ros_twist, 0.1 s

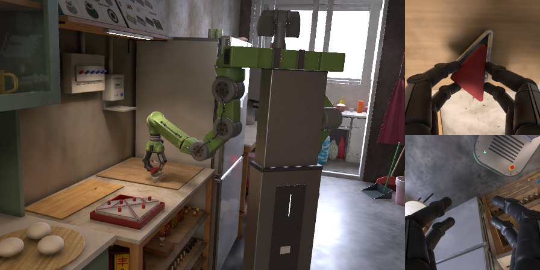R 326 -146 109, 0 0 -100, -46 89 0, 60, tips 18 -38 147, 18 37 147, -18 37 147, -18 -38 147. L 386 461 68, 0 0 -100, -58 -81 0, 33, tips 19 24 146, 18 -25 146, -18 -25 146, -18 25 146. Base. Camera -1365 758 616, 94 -29 -20, -29 -96 5

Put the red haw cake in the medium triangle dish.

right_twist: {linear: {x: 0.000, y: 0.000, z: 0.000}, angular: {x: 0.00, y: 0.00, z: 0.00}}
right_gripper: {position: 0.060}
right_thumb: {thumb_x: 0.000, thumb_y: 0.000, thumb_z: 0.000}
right_index: {index_x: 0.000, index_y: 0.000, index_z: 0.000}
right_middle: {middle_x: 0.000, middle_y: 0.000, middle_z: 0.000}
right_ring: {ring_x: 0.000, ring_y: 0.000, ring_z: 0.000}
left_twist: {linear: {x: 0.006, y: -0.026, z: -0.048}, angular: {x: 0.06, y: -0.05, z: -0.08}}
left_gripper: {position: 0.018}
left_thumb: {thumb_x: 0.000, thumb_y: 0.000, thumb_z: 0.000}
left_index: {index_x: 0.000, index_y: 0.000, index_z: 0.000}
left_middle: {middle_x: 0.000, middle_y: 0.000, middle_z: 0.000}
left_ring: {ring_x: 0.000, ring_y: 0.000, ring_z: 0.000}
cmd_vel: {linear: {x: 0.000, y: 0.000}, angular: {z: 0.00}}
